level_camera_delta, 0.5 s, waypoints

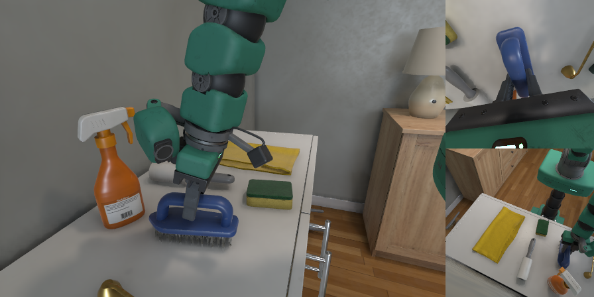R -62 235 332, -26 96 6, -21 1 -98, 26. Camera 302, -2 37 93, 100 5 0

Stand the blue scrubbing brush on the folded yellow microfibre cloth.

R516433546499500499474
